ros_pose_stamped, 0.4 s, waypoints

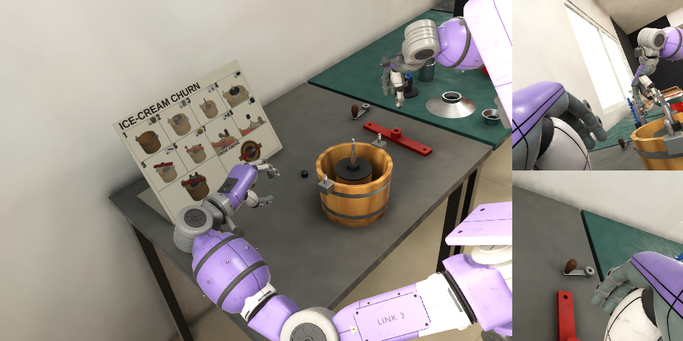R 597 -215 946, 0 0 -100, 83 -55 0, 54, tips 15 12 124, 24 81 125, 6 81 125, -10 40 66. L 579 251 942, 4 -74 -67, -36 61 -70, 37, tips 15 -21 124, 24 -72 125, 6 -72 125, -10 -40 66. Base. Camera -19 678 1557, 66 -44 -61, -64 -76 -14
right_pose: {position: {x: 0.5970, y: -0.2151, z: 0.9464}, orientation: {x: -0.882, y: -0.472, z: 0.000, w: 0.001}}
right_gripper: {position: 0.0538}
right_thumb: {thumb_x: 0.0150, thumb_y: 0.0125, thumb_z: 0.1239}
right_index: {index_x: 0.0239, index_y: 0.0813, index_z: 0.1250}
right_middle: {middle_x: 0.0065, middle_y: 0.0813, middle_z: 0.1246}
right_ring: {ring_x: -0.0103, ring_y: 0.0404, ring_z: 0.0657}
left_pose: {position: {x: 0.5792, y: 0.2508, z: 0.9424}, orientation: {x: 0.173, y: -0.897, z: 0.404, w: 0.057}}
left_gripper: {position: 0.0368}
left_thumb: {thumb_x: 0.0149, thumb_y: -0.0207, thumb_z: 0.1242}
left_index: {index_x: 0.0241, index_y: -0.0725, index_z: 0.1250}
left_middle: {middle_x: 0.0063, middle_y: -0.0724, middle_z: 0.1252}
left_ring: {ring_x: -0.0099, ring_y: -0.0401, ring_z: 0.0659}
base: {forward: 0.0000, left: 0.0000, turn_left: 0.000}

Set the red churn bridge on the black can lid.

right_pose: {position: {x: 0.6108, y: -0.2548, z: 0.8728}, orientation: {x: -0.932, y: -0.362, z: 0.001, w: 0.001}}
right_gripper: {position: 0.0537}
right_thumb: {thumb_x: 0.0151, thumb_y: 0.0129, thumb_z: 0.1239}
right_index: {index_x: 0.0239, index_y: 0.0815, index_z: 0.1250}
right_middle: {middle_x: 0.0065, middle_y: 0.0814, middle_z: 0.1246}
right_ring: {ring_x: -0.0103, ring_y: 0.0412, ring_z: 0.0649}
left_pose: {position: {x: 0.5793, y: 0.2507, z: 0.9420}, orientation: {x: 0.173, y: -0.897, z: 0.404, w: 0.057}}
left_gripper: {position: 0.0369}
left_thumb: {thumb_x: 0.0147, thumb_y: -0.0205, thumb_z: 0.1242}
left_index: {index_x: 0.0240, index_y: -0.0724, index_z: 0.1249}
left_middle: {middle_x: 0.0066, middle_y: -0.0723, middle_z: 0.1252}
left_ring: {ring_x: -0.0101, ring_y: -0.0401, ring_z: 0.0656}
base: {forward: 0.0002, left: 0.0000, turn_left: 0.000}
